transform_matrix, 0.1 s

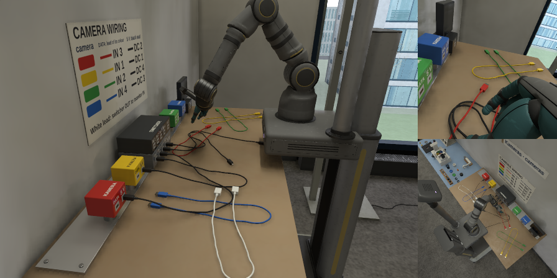R 440 1 104, 47 -19 -86, -38 -92 0, 20, tips 13 17 105, 13 61 105, 6 37 62. Base. Camera 244 1057 495, 12 -90 -41, -99 -14 1
matrix: 0.797 -0.382 0.468 0.440 -0.331 -0.924 -0.191 0.001 0.505 -0.003 -0.863 0.104; gripper: 0.020; thumb: 0.013 0.017 0.105; index: 0.013 0.061 0.105; middle: 0.006 0.037 0.062
base: 0.000 0.000 0.000

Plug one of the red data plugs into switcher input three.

matrix: 0.709 -0.572 0.412 0.430 -0.494 -0.820 -0.288 -0.033 0.503 0.001 -0.864 0.100; index: 0.013 0.062 0.105; middle: 0.006 0.037 0.061
